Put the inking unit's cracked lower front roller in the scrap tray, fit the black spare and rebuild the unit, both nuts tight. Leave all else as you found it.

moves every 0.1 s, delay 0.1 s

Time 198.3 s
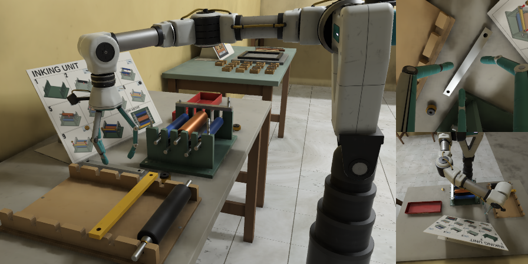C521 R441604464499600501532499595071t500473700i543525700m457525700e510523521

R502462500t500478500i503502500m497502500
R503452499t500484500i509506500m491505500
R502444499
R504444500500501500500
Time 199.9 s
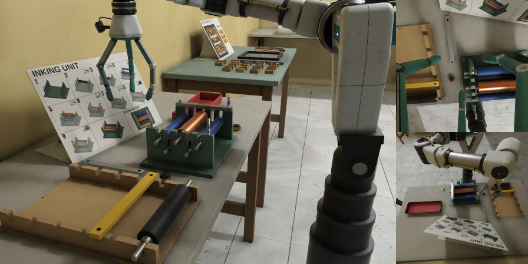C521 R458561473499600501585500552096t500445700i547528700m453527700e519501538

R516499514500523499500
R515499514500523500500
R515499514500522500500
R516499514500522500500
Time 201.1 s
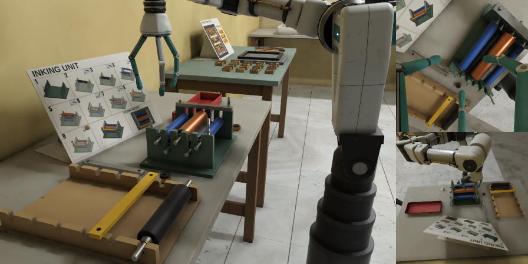C521 R475561491500600501595500470096t500445700i547528700m453527700e534501557

R516501514500523500500e517498516
R517500514500523499500
R517500514500522499500
R517500515500522499500
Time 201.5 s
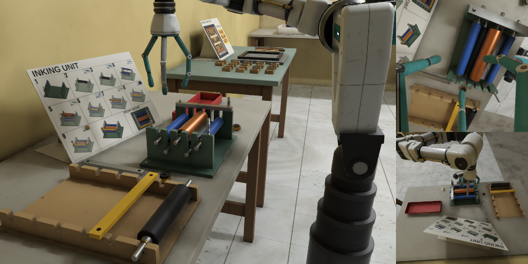C521 R480562496500600500582500443096t500445700i547528700m453527700e540501563

R517500515500522500500
R517500514500523500500
R517500514500523500500
R517499513500523500500
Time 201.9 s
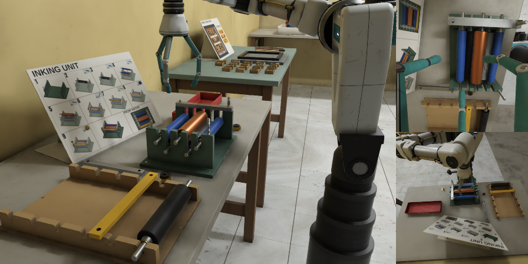C521 R487563503500600500560500420096t500445700i547528700m453527700e547501568

R518500514500522500500
R517500515500522499500
R517500515500523499500
R517499515500523499500
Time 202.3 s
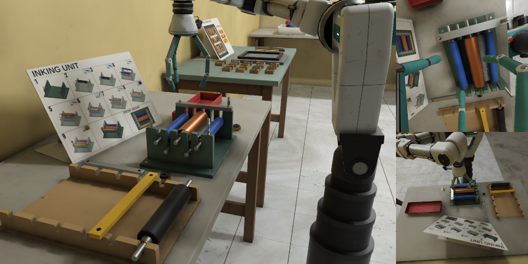C521 R492563508500600500539500408096t500445700i547528700m453527700e554502572

R518500514501523500500
R517501514501522500500
R516502514500522500500e522501511
R516501514500522500500
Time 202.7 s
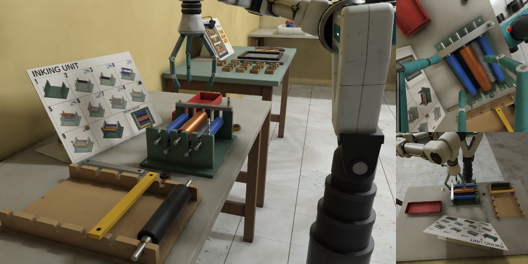C521 R498563513500600500511500401096t500445700i547528700m453527700e561502576

R517500514500523500500
R518500514500523500500
R517504514500522500500
R514510513500520500500
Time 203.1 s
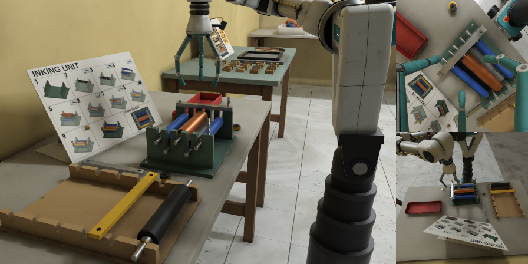C521 R504564519500600500482500402096t500445700i547528700m453527700e569503580

R510527509500513499500
R505542505
R502547502
R500540500e504513503
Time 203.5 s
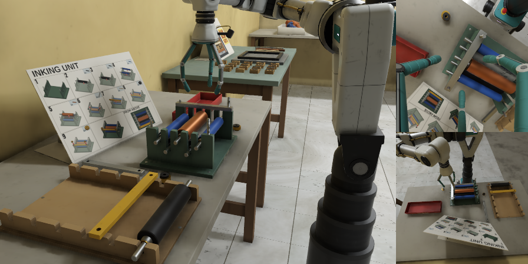C521 R508575522501600499468500405096t500445700i547528700m453527700e573509582

R500526499
R500515498
R501506498
hold
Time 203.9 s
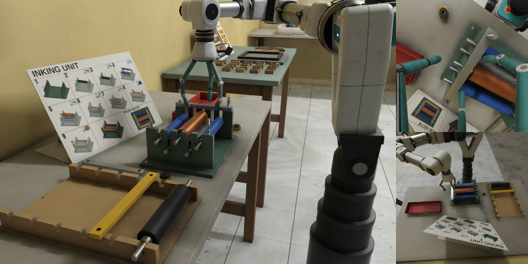C521 R507585523501600499468500405096t500445700i547528700m453527700e573511582

hold
hold
Rt500515500i490494500m510494500
Rt500514501i486491500m514492500
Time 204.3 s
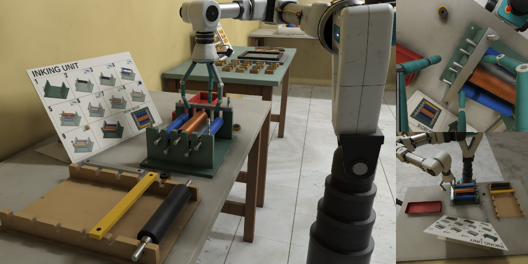C521 R507585523501600499468500405083t500453700i542525700m458524700e573511582

Rt500518499
Rt500518498
Rt500517497i493496499m506496500
Rt500514498i492494498m507495499
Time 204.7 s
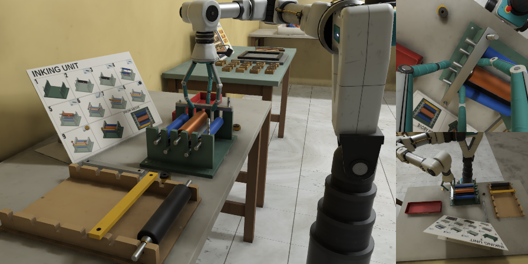C521 R507585522501600499468500405058t500474698i534520700m466520700e573511582

Rt500512499i491493498m508494499
Rt500511499i494493498m506494499
Rt500511498i496493498m503494498
Rt500512498i499494499m500495499
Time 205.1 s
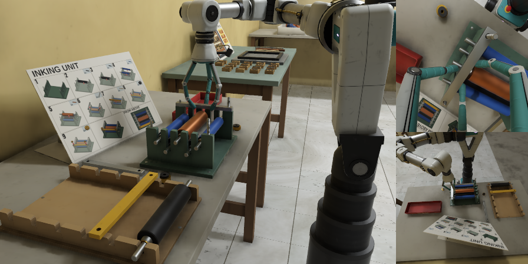C521 R507585522501600499468499405042t500488697i530518699m470518699e573511582

hold
Rt500512498i506501502m495501501
Rt500511497i508501502m493501501
Ri510500502m492500501
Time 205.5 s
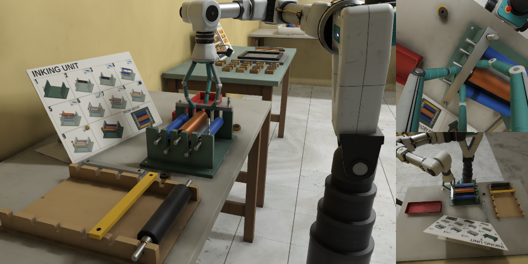C521 R507585523501600499468500405045t500493697i534522700m467522700e573511582

Ri507496501m493497500
Ri503492499m497493499
Ri497488498m501489499
hold
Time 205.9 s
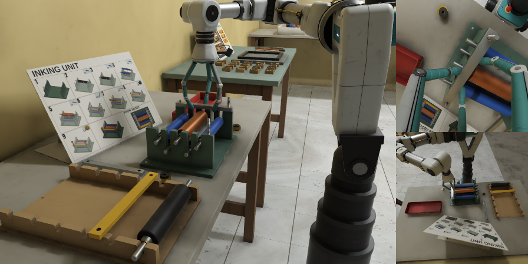C521 R507585523501600499468500405049t500493697i538522700m463521700e573511582

hold
Ri498491499m508497499
Rm511496499
Rm514494498
Rm513491498
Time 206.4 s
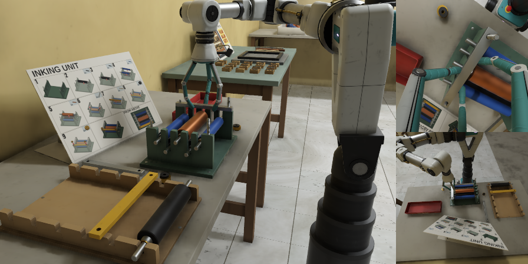C521 R507585523501600499468500405046t500492697i538520700m468521700e573511582

Rm509490498
R501497498m503488499
R501496498
R501494498
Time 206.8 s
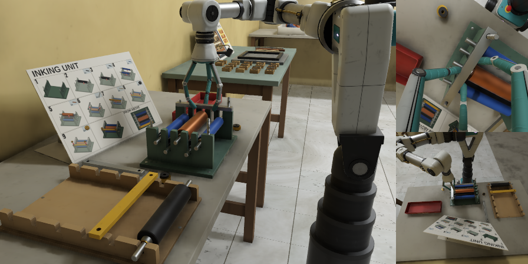C521 R507585522501600499468500405044t500491698i538520700m472519700e573511582

R500492498
R500490498
R501489498
hold
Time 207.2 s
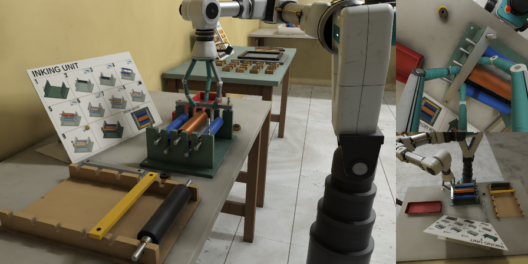C521 R507582522501600499468500405044t500491698i538519700m472519700e573510582

R501493498
hold
hold
hold
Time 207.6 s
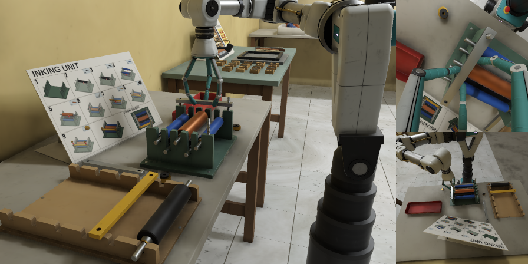C521 R507581522501600499468500405044t500491698i538519700m472519700e572510582

R500495499
R500491498
R500487498
R501486498
R501485498
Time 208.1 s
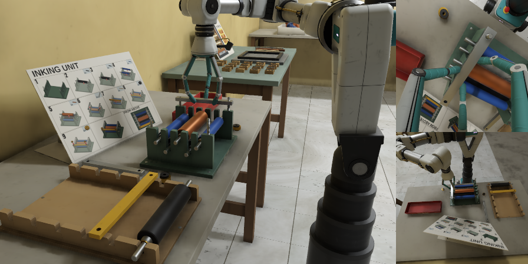C521 R507579522501600499468500405044t500491698i538519700m472519700e572508582

R501484498
R501482498
R501481499
R500481499
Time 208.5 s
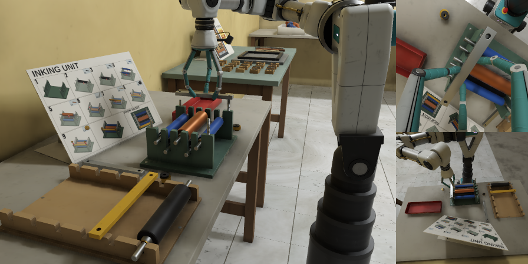C521 R507573522501600499468500405044t500491698i538519700m472519700e572507582

R500482499
R503487504500497500500
R506492510500492500500
R511495518500486500500
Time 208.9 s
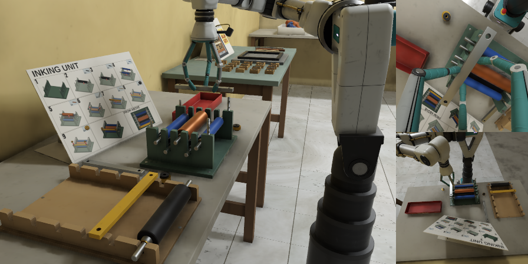C521 R508568523501600499470500405044t500491698i538519700m472519700e574506582

R515496524500481500500e531504509
R516495529501479500500
R516495531501478500500
R516496532501478500500
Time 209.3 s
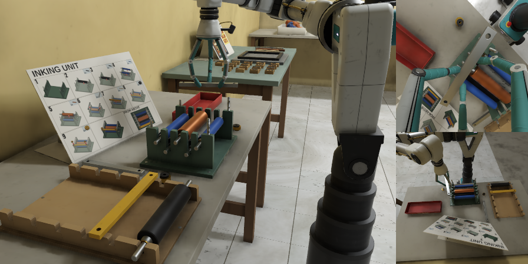C521 R512567532501600500493500400044t500491698i538519700m472519700e584507585

R515497532500478500500
R515496531500478500500
R515496529500478500500
R515500527501477500500
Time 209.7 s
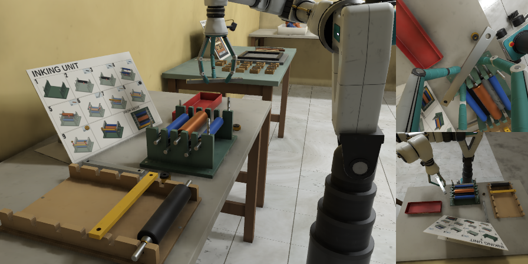C521 R518567544501600499520499402044t500491698i538519700m472519700e596510586

R516504527501477500500
R515506526501478500500
R515506525500478500500
R515507525500478500500
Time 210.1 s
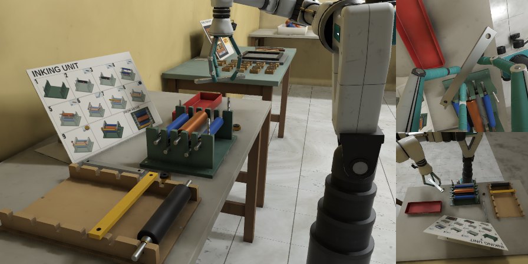C521 R523569554501600500547500412044t500491698i538519700m472519700e605513587

R515507525501478500500
R515508525501478500500
R514508524501478500500
R514507525500478500500
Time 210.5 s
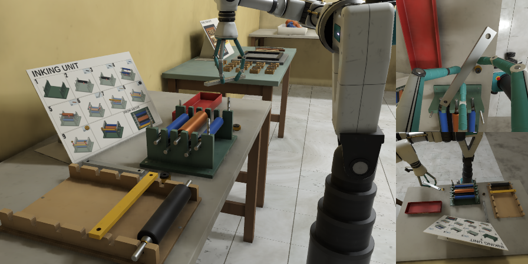C521 R529573565501600500572500431044t500491698i538519700m472519700e614516586

R514506525500478500500
R514505525500478500500
R514506524501478500500
R512512523501480500500
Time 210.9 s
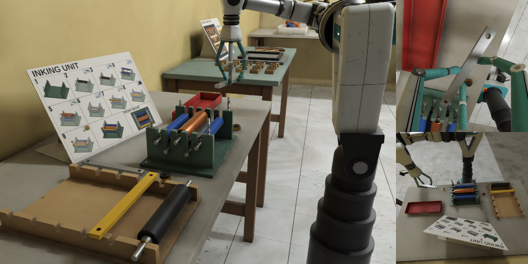C521 R534576573501600500587500450044t500491698i538519700m472519700e621518585

R510520520501483500500
R507531513500489500500
R504540507
R502547502
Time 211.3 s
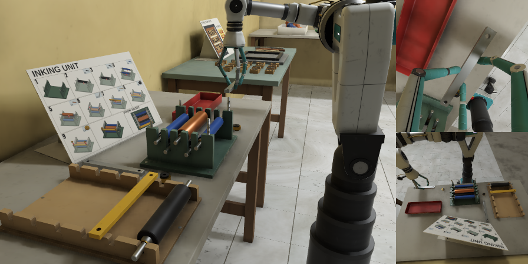C521 R537585580501600501595500467044t500491698i538519700m472519700e626519584

R501549500
R501544498
R501536497
R502525497
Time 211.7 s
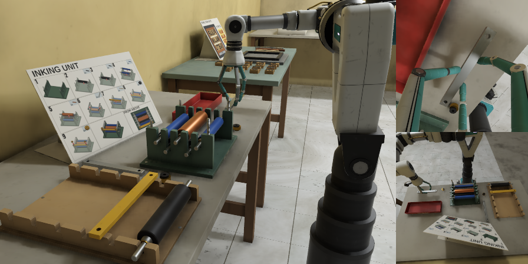C521 R537603581501600501595499468044t500491698i538519700m472519700e625520584

R501516497
hold
R501501498
hold
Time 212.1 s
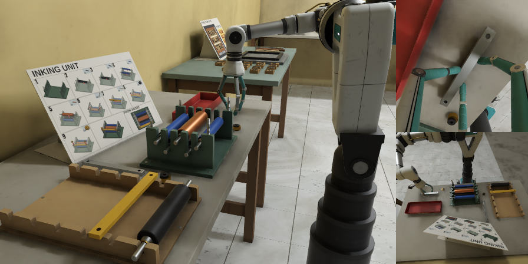C521 R537609581500600501595500468044t500491698i538519700m472519700e625520584

hold
hold
R500500498
R501503498
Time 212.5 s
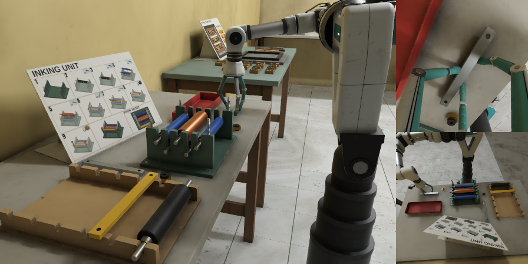C521 R537609580500600501595500468044t500491698i538519700m472519700e625520584

R501505499
R501505499
R501503498
R501502498
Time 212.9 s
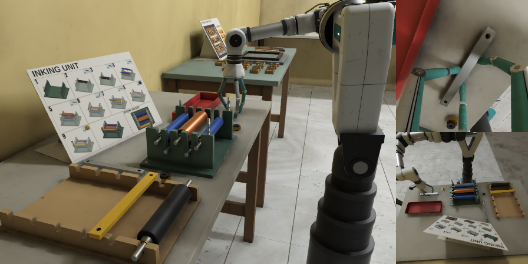C521 R537612580500600501595500468044t500491698i538519700m472519700e625520584

hold
R500499498
hold
hold
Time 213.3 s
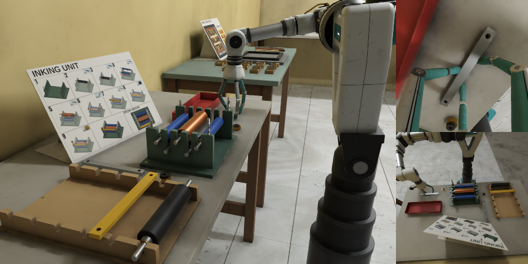C521 R537612580500600501595500468044t500491698i538519700m472519700e624520584

hold
Rt500491500i509505500m488507500
Rt500493499i514508500m485509501
Rt500495497i516509500m484509501
R501500499t500490500i507505500m489507500
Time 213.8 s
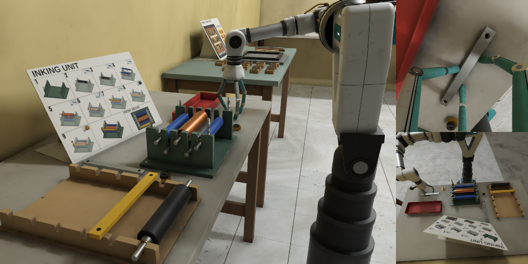C521 R537612580500600501595500468065t500484697i548524700m460525700e624520584

Rt500491502i497500500m497501499
Ri493498500m500498499
Ri490497500m502496499
Ri487495499m503497499
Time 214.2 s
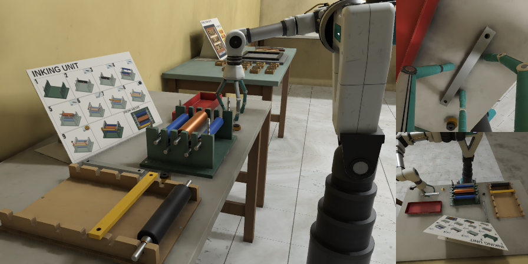C521 R537612580501600501595500468076t500475698i549526700m455527700e624520584

Ri487495499
Ri490496499m501501501
R500498499i499499500m500501501
Ri507502500m499502501
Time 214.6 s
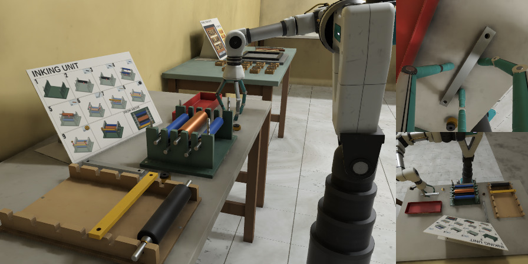C521 R537612580500600501595500468064t500475698i535521699m458525699e624520584

Ri509503501m498503501
Ri507503501m497504501
R502496498m496504501
R503492498m497503500
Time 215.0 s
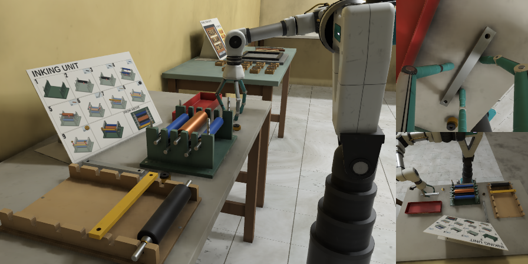C521 R537612580500600500595500468072t500475698i544524700m456527700e624520584

R502487498m499500500
R501483497t500499501i500501500m501498499
R500487498m501497499
R500492498
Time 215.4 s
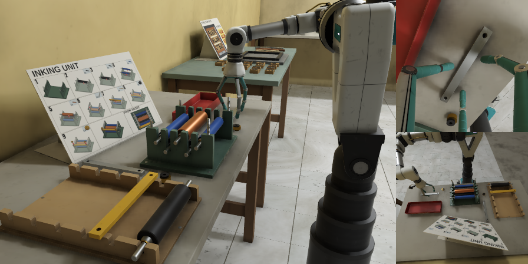C521 R538608580500600501595500468073t500474699i544525700m455528700e626520584

hold
R500498499
hold
hold
R501494499e500494500
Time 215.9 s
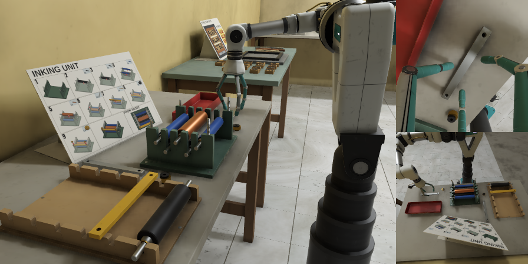C521 R537607580500600501595500468073t500474699i544525700m455526699e625520584

R501486499e501485500
R500476499e501475500
R501469499e500469500
R501466499e500467500
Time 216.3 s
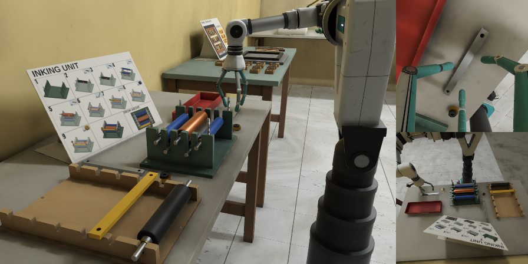C521 R537600580500600501595500468073t500474699i544525700m455526699e626512584

R501465499e501468499
R500468498e501471500
R500471498e500473500
R500476498e500475500
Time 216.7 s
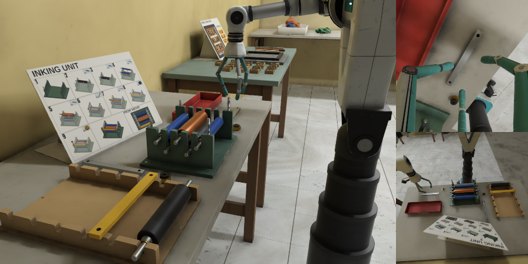C521 R537588580500600501595500468073t500474699i544525700m455526699e625501584

R501484499e499479500
hold
hold
hold
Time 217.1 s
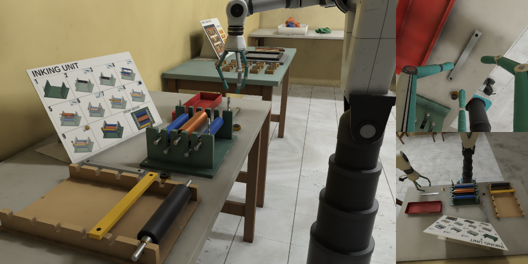C521 R537585580501600501595500468073t500474699i544525700m455526699e625496584

hold
hold
hold
R498491493t500483500i493496499m508495500
R495483487
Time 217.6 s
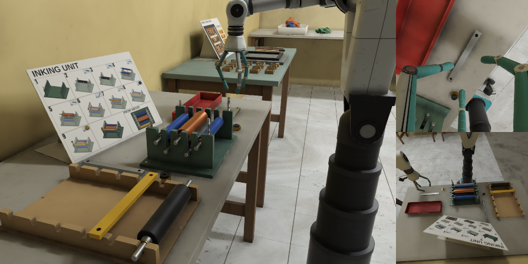C521 R537585580500600501595500468073t500473699i544525700m455526699e625496584

R491473477
R487466470i498499500m502499500
R484462465
R483461462
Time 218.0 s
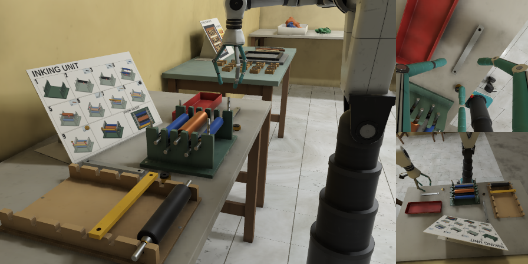C521 R534575572500600501595500468073t500457699i537521699m463522700e621497584

R483466457
R483474453
R481484448500500500500
R479492447
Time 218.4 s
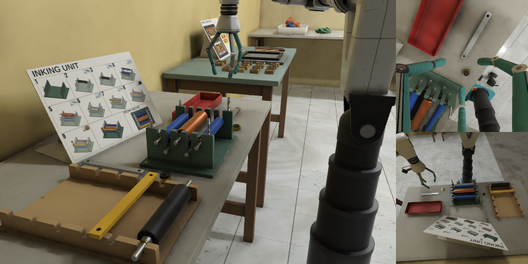C521 R527564557500600501595500468073t500457699i537521699m463522700e609502585

R478497445500500501500
R478499445e455513495
R478499444500500501500
R477498445
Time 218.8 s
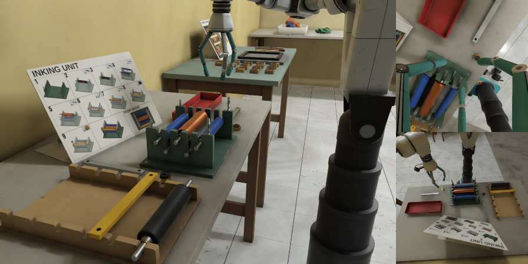C521 R518564535499600501595501467073t500457699i537521699m463522700e590507583

R477498445500500501500
R478497446
R479497445500500501500e451503481
R479500445e452497479
